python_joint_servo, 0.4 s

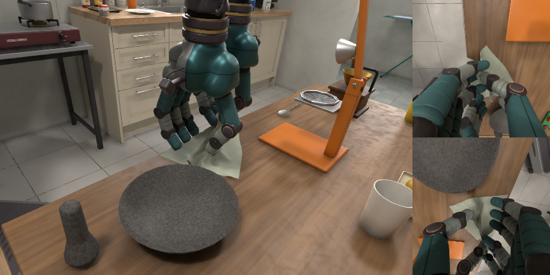R joints 3 70 24 58 -44 62 -118, 871 -30 74, 0 8 -100, -84 54 4, 48, tips 0 -39 231, 37 37 234, 0 37 234, -37 37 234. L joints -15 80 -31 35 11 70 139, 930 89 87, -1 1 -100, 71 -71 -2, 0, tips 0 10 229, 37 9 228, 0 -16 237, -37 4 228. Torso joints 80. Camera 863 -561 399, 4 86 -52, 100 -1 7
right.servo_j([0.054, 1.229, 0.414, 1.018, -0.761, 1.086, -2.055])
right.gripper.move(0.048)
right.move_thumb(0.000, -0.039, 0.231)
right.move_index(0.037, 0.037, 0.234)
right.move_middle(0.000, 0.037, 0.234)
right.move_ring(-0.037, 0.037, 0.234)
left.servo_j([-0.254, 1.394, -0.541, 0.609, 0.185, 1.229, 2.421])
left.gripper.move(0.000)
left.move_thumb(0.000, 0.010, 0.229)
left.move_index(0.037, 0.009, 0.228)
left.move_middle(0.000, -0.016, 0.237)
left.move_ring(-0.037, 0.004, 0.228)
torso.move(0.080)

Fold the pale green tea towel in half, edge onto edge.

right.servo_j([0.042, 1.236, 0.407, 1.011, -0.775, 1.092, -2.068])
right.gripper.move(0.040)
right.move_thumb(0.000, -0.035, 0.232)
right.move_index(0.037, 0.033, 0.235)
right.move_middle(0.000, 0.034, 0.234)
right.move_ring(-0.037, 0.033, 0.235)
left.servo_j([-0.244, 1.414, -0.540, 0.578, 0.185, 1.239, 2.423])
left.move_thumb(0.000, -0.011, 0.218)
left.move_index(0.037, 0.010, 0.228)
left.move_middle(0.000, 0.007, 0.227)
left.move_ring(-0.037, 0.005, 0.228)
